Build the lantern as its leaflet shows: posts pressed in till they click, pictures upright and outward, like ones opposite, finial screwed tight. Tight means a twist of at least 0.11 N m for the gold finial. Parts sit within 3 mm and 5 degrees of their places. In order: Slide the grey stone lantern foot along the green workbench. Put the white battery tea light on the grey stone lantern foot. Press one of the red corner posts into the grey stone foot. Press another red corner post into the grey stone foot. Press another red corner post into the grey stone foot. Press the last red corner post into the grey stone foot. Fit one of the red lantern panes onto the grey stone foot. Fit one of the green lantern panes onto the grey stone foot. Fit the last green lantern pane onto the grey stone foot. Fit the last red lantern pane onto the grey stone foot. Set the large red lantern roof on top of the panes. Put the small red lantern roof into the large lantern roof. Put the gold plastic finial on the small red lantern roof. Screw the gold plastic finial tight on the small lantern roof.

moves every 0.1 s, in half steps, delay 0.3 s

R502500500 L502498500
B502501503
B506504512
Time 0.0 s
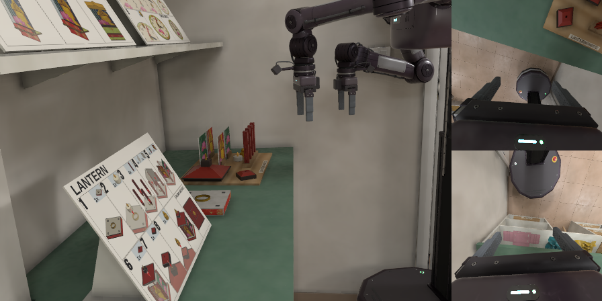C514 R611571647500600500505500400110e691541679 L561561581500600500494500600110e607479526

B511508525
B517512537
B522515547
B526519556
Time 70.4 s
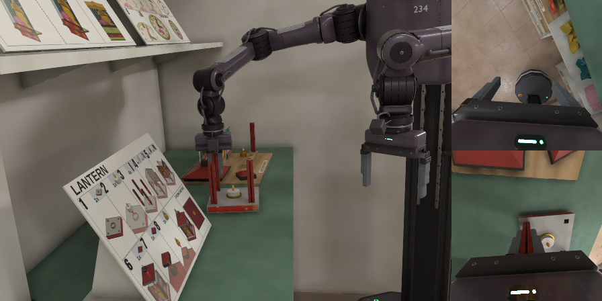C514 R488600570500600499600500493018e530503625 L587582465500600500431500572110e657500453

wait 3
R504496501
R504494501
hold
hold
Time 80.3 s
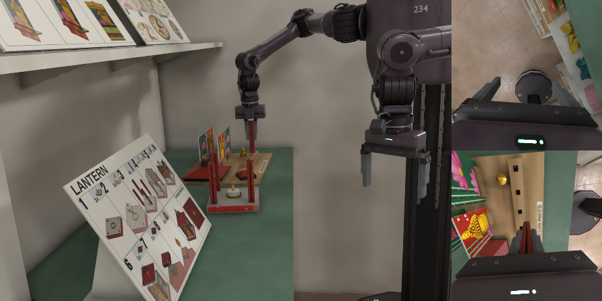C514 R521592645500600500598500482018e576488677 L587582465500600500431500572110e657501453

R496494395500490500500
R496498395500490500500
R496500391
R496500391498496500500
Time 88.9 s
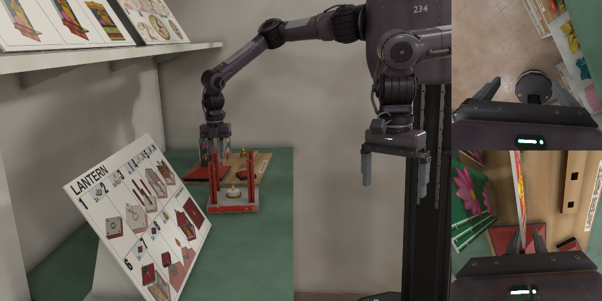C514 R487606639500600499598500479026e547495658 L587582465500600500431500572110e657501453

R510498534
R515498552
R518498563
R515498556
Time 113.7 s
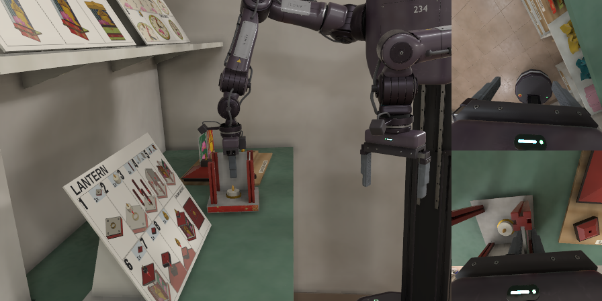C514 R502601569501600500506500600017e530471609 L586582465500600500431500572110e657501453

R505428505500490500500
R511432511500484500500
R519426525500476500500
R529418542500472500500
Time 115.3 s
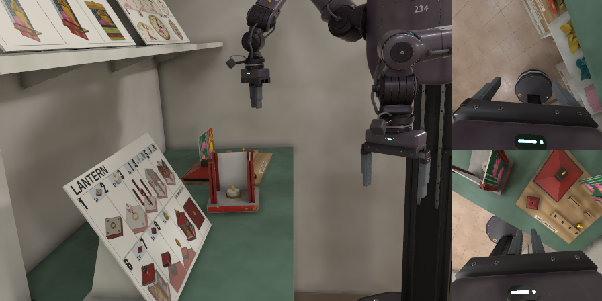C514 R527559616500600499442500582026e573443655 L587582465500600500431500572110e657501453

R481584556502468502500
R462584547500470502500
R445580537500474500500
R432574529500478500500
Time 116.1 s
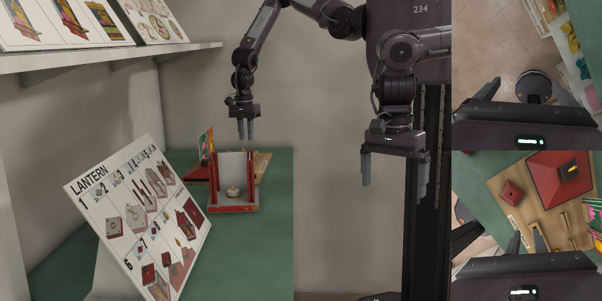C514 R508593636501600500414501551026e554463656 L586582465500600500431500572110e657501453

R417526503500492502500
R435516506502494502500
R444512509502494502500e503636496
R447512507500492500500e492622469
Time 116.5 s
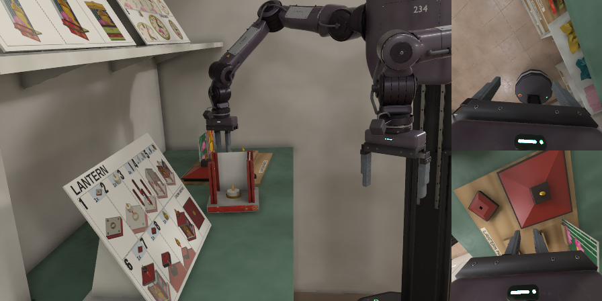C514 R488601638500600500410500544026e547486657 L586582465500600500431500572110e657501453

R444512499500486500500e474598440
R444510497500484500500
R454508498502482500500
R465502504502482502500
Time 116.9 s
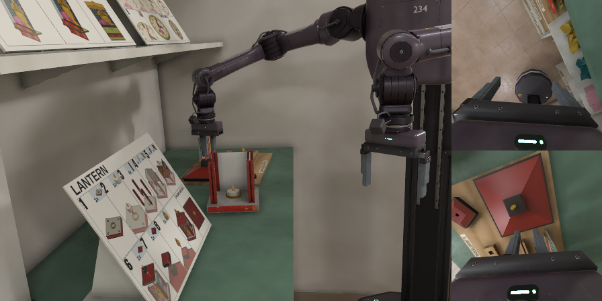C514 R475604639501600499407501537026e545510652 L587582465500600500431500573110e657500453

R484498512502486502500
R500496518502490502500e490490487
R505496521
R506496517
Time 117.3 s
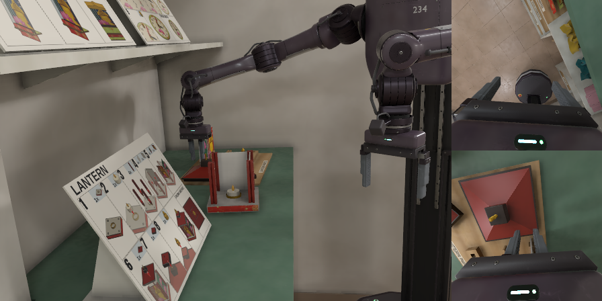C514 R468606640501600500404501527026e539515640 L586583465500600500431500572110e657500453

hold
R506498501
hold
hold
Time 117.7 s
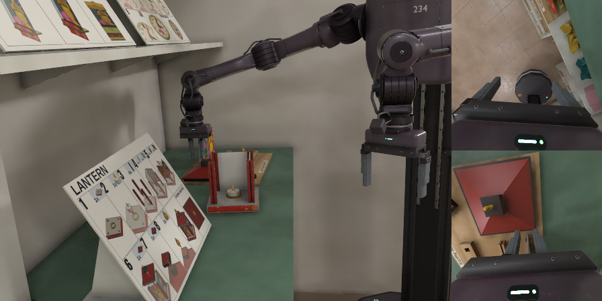C514 R468606643500600501403500525026e538514640 L587582465500600500431500572110e657499453

hold
hold
R508496499
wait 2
R508496503
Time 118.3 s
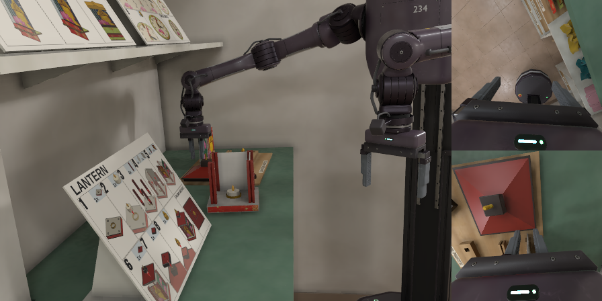C514 R469606643500600501403500525026e539513641 L587582465500600500431500572110e657499453

R512498518
R516500534e503488510
R518500551e502484512
R518498561e501488508
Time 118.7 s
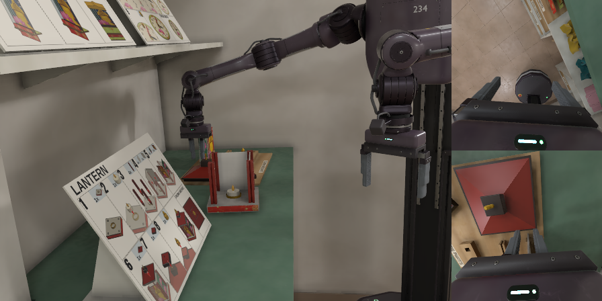C514 R469606644500600501403500525026e539513643 L586582465500600500431500572110e657499453

R517498557e499492504
R514496544e498494502
R512496528e498498500
R512496520e498498500
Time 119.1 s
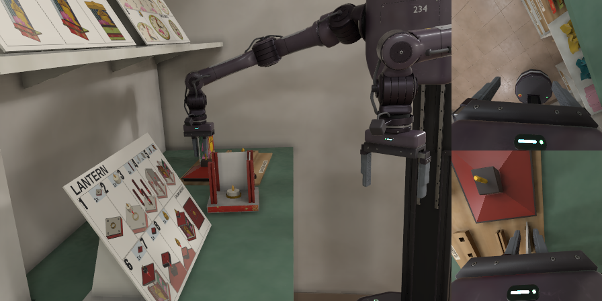C514 R472606655500600501403500525026e540510646 L587582465500600500431500572110e657500453

hold
hold
hold
R506498499500500500474
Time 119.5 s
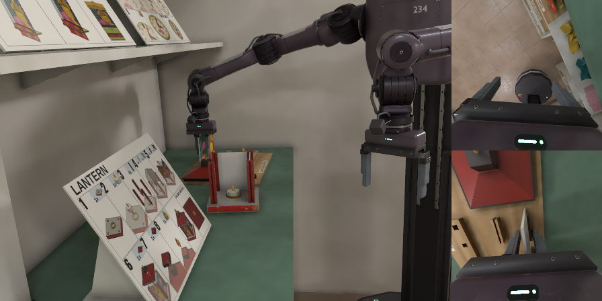C514 R473606661500600501403500525026e541508647 L586582465500600500431500572110e657499453

hold
hold
hold
hold
hold
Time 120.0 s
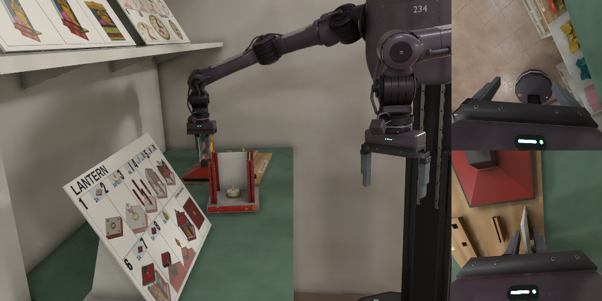C514 R473606661500600501403500525018e541509647 L586582465500600500431500572110e657499453

hold
hold
R508482497
R508466497
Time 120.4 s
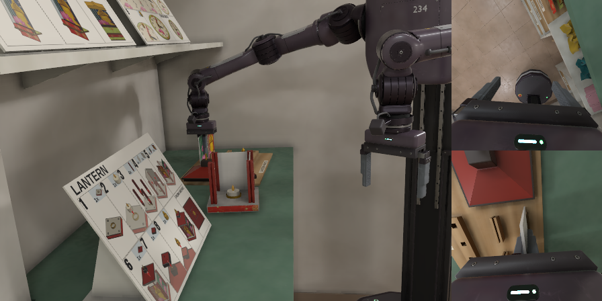C514 R473606661500600501403500524003e541508647 L586582465500600500431500572110e657499453

R510460499498504500500
R513464496500508500500
R524470483500516500500
R537476466500520500500
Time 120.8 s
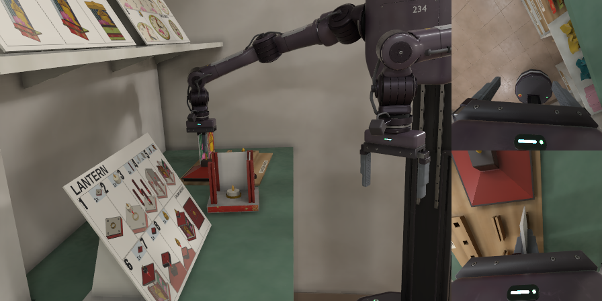C514 R473601661500600500403500524003e542505650 L586582465500600500431500572110e657499453

R553478448500520500500
R565478436498522502500
R574480429498522500500
R578480426498520500500e526458520
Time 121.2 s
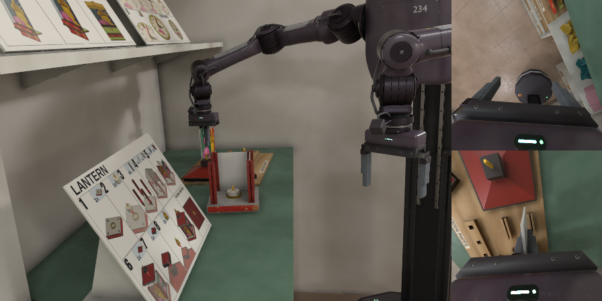C514 R480596654500600501407500537002e547494658 L587582465500600500431500572110e657499453

R577480421500518500500
R575480421500518500500
R573484421500518498500
R573486419498518498500
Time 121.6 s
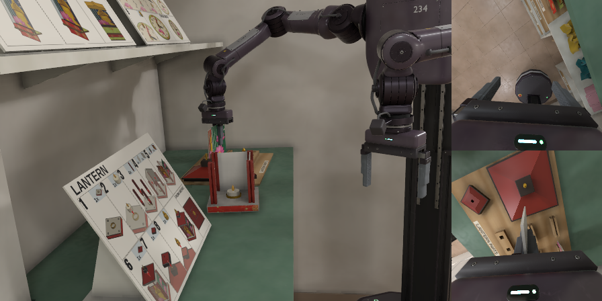C514 R494593640500600500413500550002e554482663 L587582465500600500431500572110e657500453

R573486419498516500500
R573484419500516500500
R575484419500516500500
R573486421500516500500
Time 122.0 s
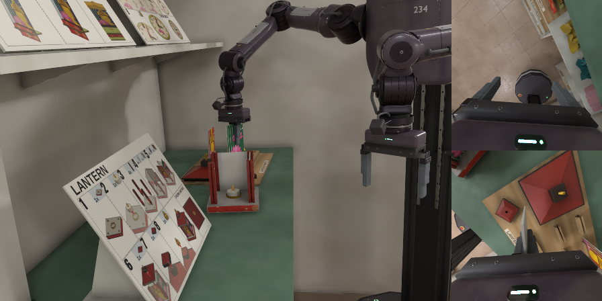C514 R509589622500600500421500561002e556479664 L586582465500600500431500572110e657500453

R571488421500516500500
R569488416500514500500
R566486414500514498500
R560486415500516498500
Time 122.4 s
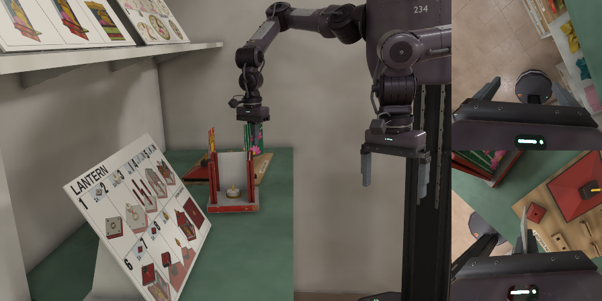C514 R527586602500600500430500571002e553483663 L587582465500600500431500572110e657500453

R543488435500514500500
R524490457500510500500
R516492468500508500500e478524471
R516492470500506500500e476508469
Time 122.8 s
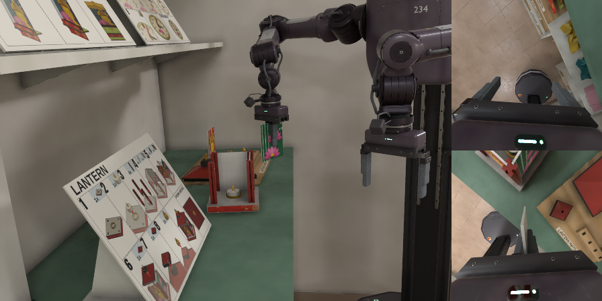C514 R538584586501600500437500578002e545497655 L586582465500600500431500572110e657500453

R514492468500506500500e474500466
R514492468500508500500e474496464
R507484459500510500500e470490454
R499476449500514500500e467482447
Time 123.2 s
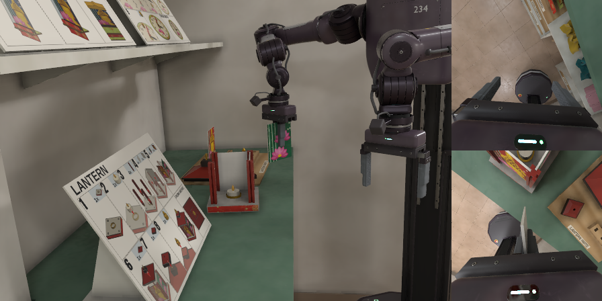C514 R541582579501600500442500581002e540500649 L587582465500600500431500572110e657499453

R489470444500516500500e466476435
R474462438500520500500e468466435
R454454433500526500500e472460434
R440448438500530500500e480456437 Le498508502
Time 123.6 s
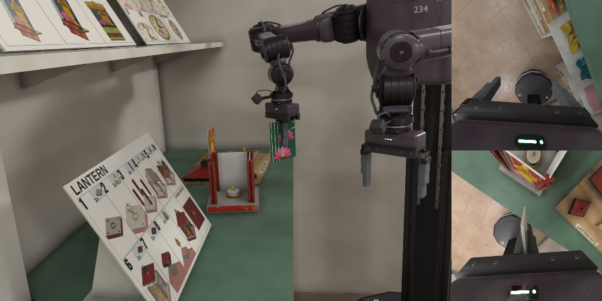C514 R541579569501600500449501586002e534496638 L587582465500600500431500572110e657499453

R433450445500530500500e485452444
R426450452500530502500e491448444
R421452457500530502500e497440447
R420462463500528500500e501442448
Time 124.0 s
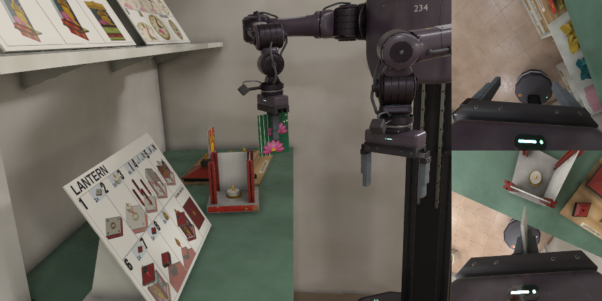C514 R528568554502600500470500596002e529486625 L587583465500600500431500572110e657500453

R424472468500528502500e503450446
R435492473500526502500e501474448
R450512479500520502500
R469526490500514500500
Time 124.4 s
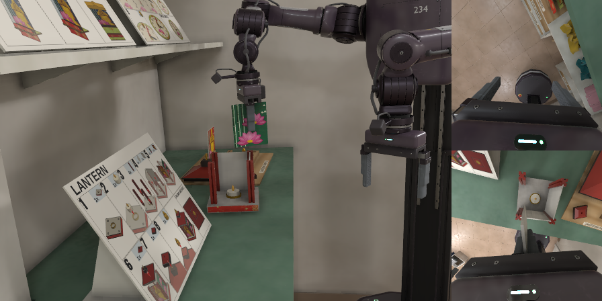C514 R512560546502600500490500599002e529474614 L587582465500600500431500572110e657500453

R486530498498510500500
R496526501
R502518502500502502500
R504512503
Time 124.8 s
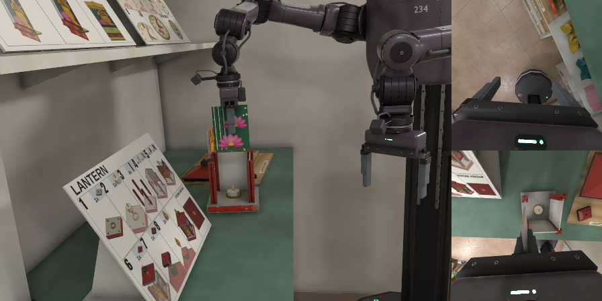C514 R502564542502600500505500600002e529475609 L586582465500600500431500572110e657500453

R504510501
R504506501
R504504501
hold
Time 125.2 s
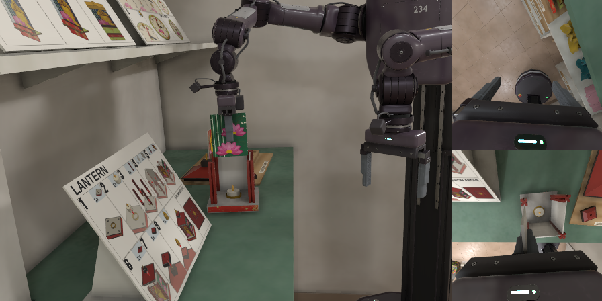C514 R501568542501600500506500600002e528477608 L587582465500600500431500572110e657500453

hold
hold
hold
R502498500
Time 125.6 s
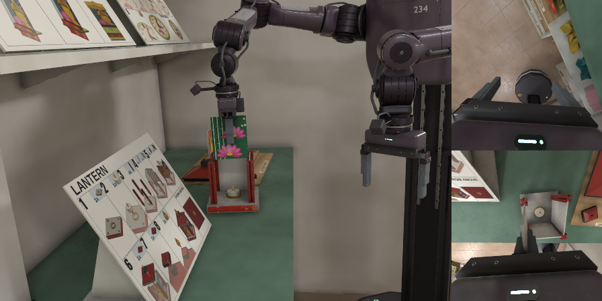C514 R501569542501600500506500600002e528477608 L587582465500600500431500572110e657500453

R500498500
hold
R502498502
hold
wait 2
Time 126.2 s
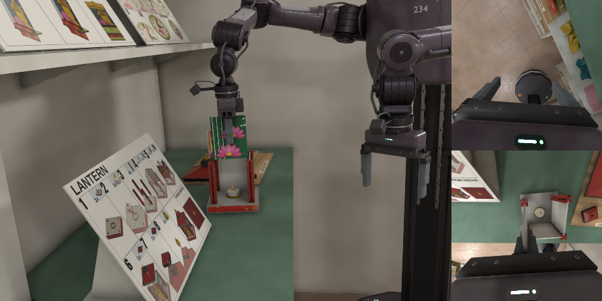C514 R501569542501600500506500600002e528477608 L587582465500600500431500572110e657500453

R502502500
R502504500
R502506500
R502508500
R502510500
R502510500500502500500
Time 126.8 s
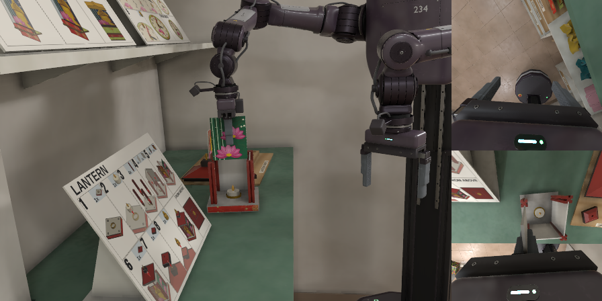C514 R501570542501600500506500600002e528478608 L587582465500600500431500572110e657500453

R504508503
R504506501
R504504501
hold
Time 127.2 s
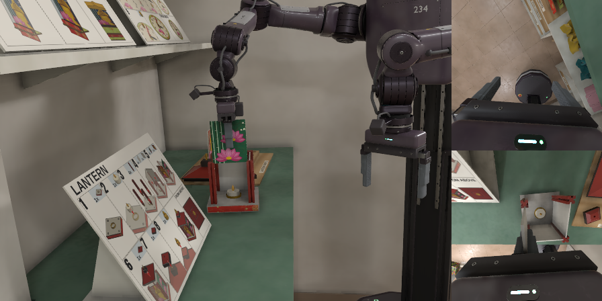C514 R501572542501600500506500600002e528479607 L587582465500600500431500572110e657500453

hold
hold
R502512502
R502526502
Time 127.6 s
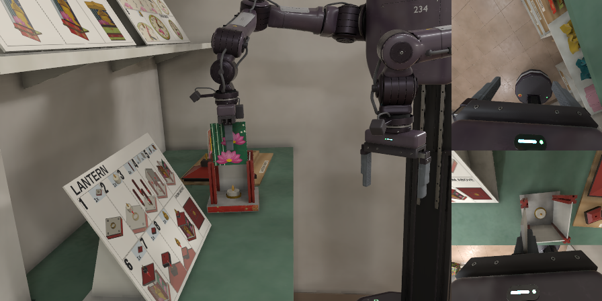C514 R501573542501600500506500600002e528479607 L587582465500600500431500572110e657500453

R502538502
R502546502
R502550500
R502550500
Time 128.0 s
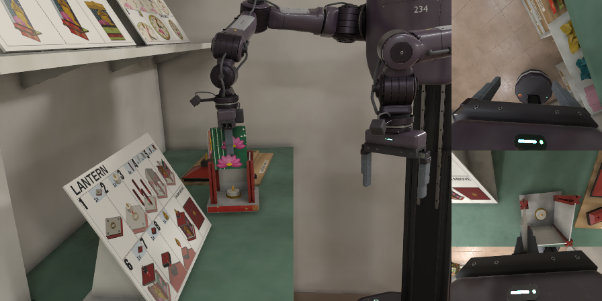C514 R501579542501600500506500600002e527482606 L587582465500600500431500572110e657500453

R502550500e499520478
R502548500
R502542500
R502538500
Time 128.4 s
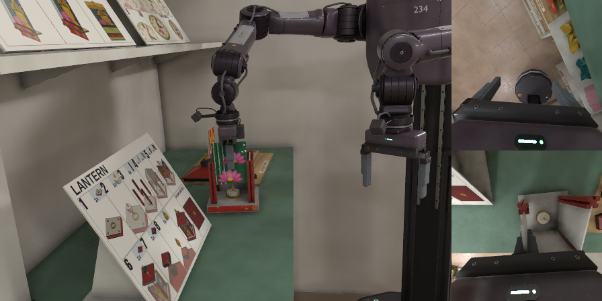C514 R501592542501600500506500600002e527487603 L587582465500600500431500572110e657500453

R504528501
R504520503
R504512503
R504508503
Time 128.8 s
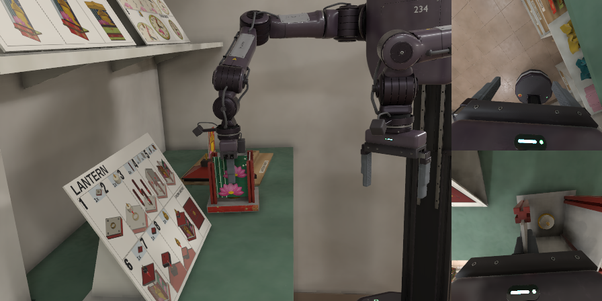C514 R501599542501600500506500600002e527491601 L587582465500600500431500572110e657500453

R504506501
R502504500
R502502500
hold
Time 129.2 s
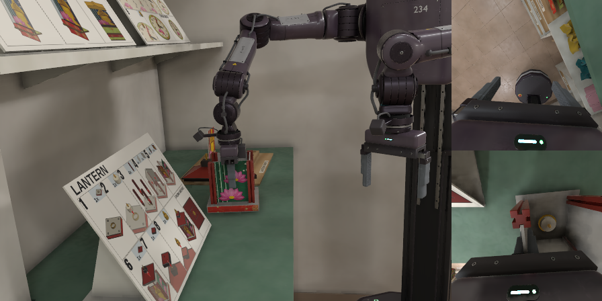C514 R501602542501600500506500600002e527493600 L587582465500600500431500572110e657500453

R504500503
hold
R504500503500500498515
hold
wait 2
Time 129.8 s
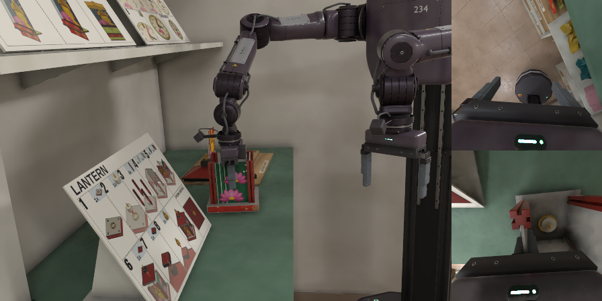C514 R501602542501600499506500600002e527493600 L587582465500600500431500572110e657500453

R502498500
hold
R502494500
R502482500
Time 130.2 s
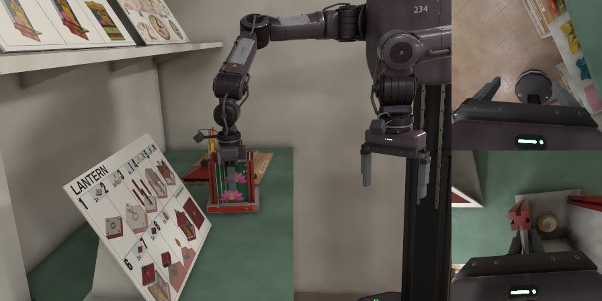C514 R501602542501600500506500600017e527493600 L587582465500600500431500572110e657500453

R502464502
R502442500
R502428500500498500500
R501422506500494500500
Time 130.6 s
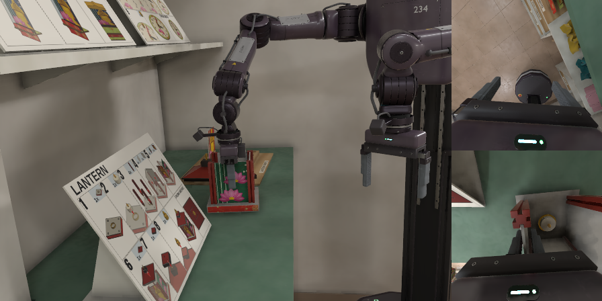C514 R501597542501600500506500600017e527491601 L587582465500600500431500572110e657500453

R500424514500492500500e504458519
R500438528500486500500
R500454546500480500500
R501470573500474500500
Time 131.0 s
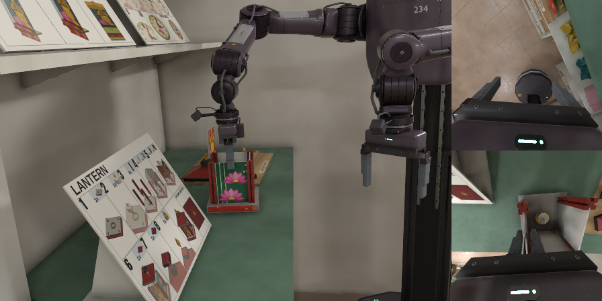C514 R500581544501600499501501600017e527483607 L587582465500600500431500572110e657500453

R502484593500468500500
R502500605502464500500
R500512607502464500500
R501522603500464500500
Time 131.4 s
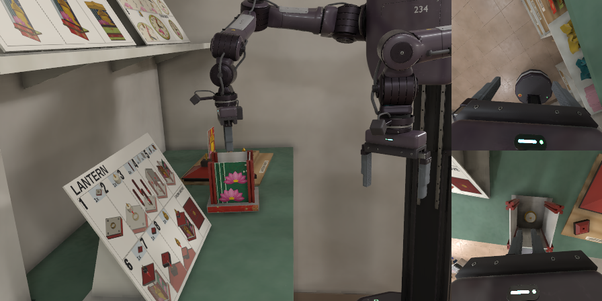C514 R500576561501600499480501598017e529480622 L587582465500600500431500572110e657500453

R501528601500464500509
R499534601500464500500e529540568
R495536600500464502500e534540565
R491540602500466502500e533532553
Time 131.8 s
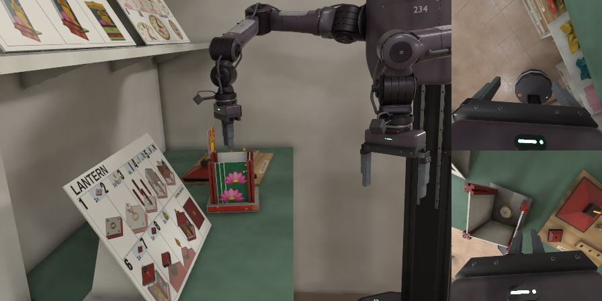C514 R500580581501600500457501590017e535484640 L586582465500600500431500572110e657500453

R485538599500466500500e527524540
R479538598502466500500
R473536595502468502500
R467532595500470502500
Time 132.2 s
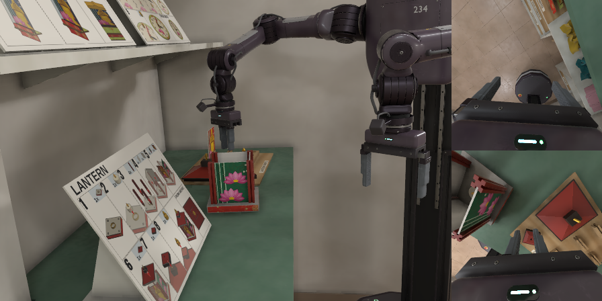C514 R497590606501600499432501574026e544492654 L587582465500600500431500572110e657500453

R463530594500470500500
R461528594500470502500
R459524594500472502500
R459520594502474500500
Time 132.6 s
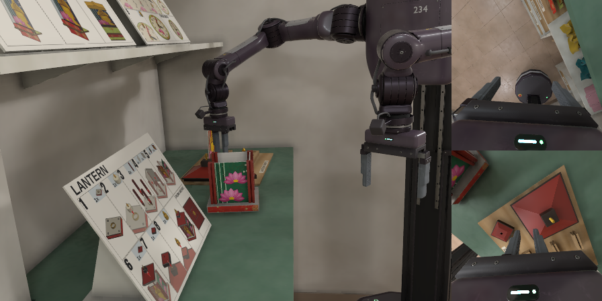C514 R489598627501600500417501556026e547495658 L587582465500600500431500572110e657500453

R458516593502474502500
R462514592500474502500e476510469
R470514591500474502500e474516468
R479510584500478502500e476520471
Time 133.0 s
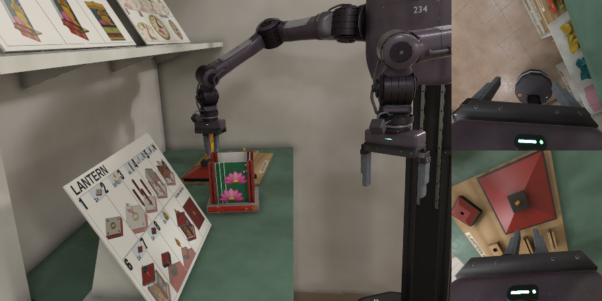C514 R479603648500600500408500538026e544495655 L586582465500600500431500572110e657500453

R488506577500484502500
R498502560502488500500
R504498543502492500500
R507496527
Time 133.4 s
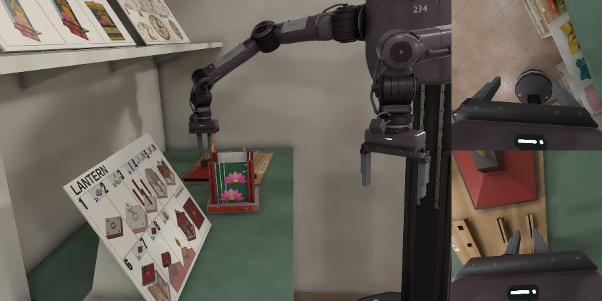C514 R475606664500600499403500525026e541498649 L586582465500600500431500572110e657500453

R508496519
hold
hold
hold
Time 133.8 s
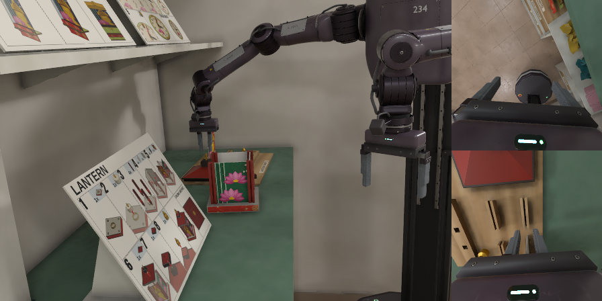C514 R475606671500600500402500521026e540499649 L587582465500600500431500572110e658500453

hold
hold
hold
R504496499
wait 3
R510498515
R514500532
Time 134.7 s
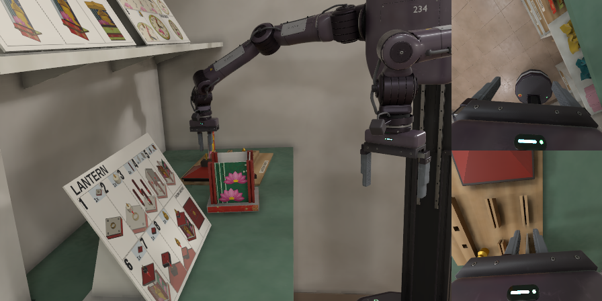C514 R475606671500600500402500521026e540499649 L587582465500600500431500572110e657500453

R516498550
R515498558
R513496556
R512496544
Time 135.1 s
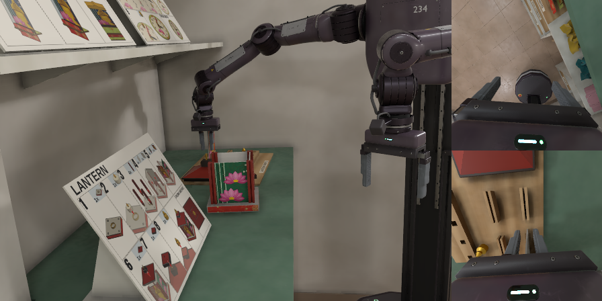C514 R477606678500600500402500521026e541500650 L587582465500600500431500572110e657500453

R510496530
R508496517
R507496507
hold
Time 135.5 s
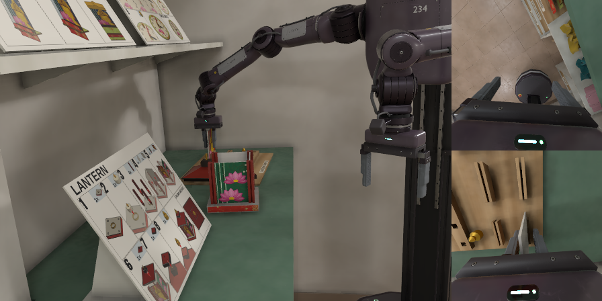C514 R479606688500600500402500521026e542502650 L586582465500600500431500572110e657500453

hold
R502496500500500500474
hold
R504498499
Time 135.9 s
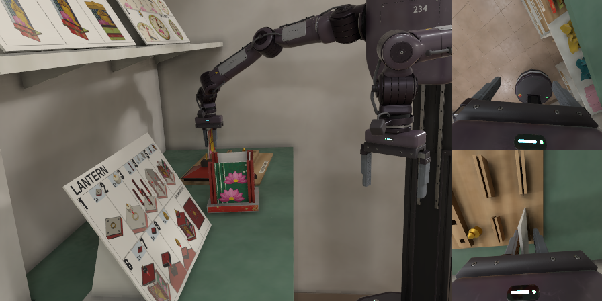C514 R479606689500600500402500521026e542502650 L587582465500600500431500572110e657500453

hold
R504496499
hold
hold
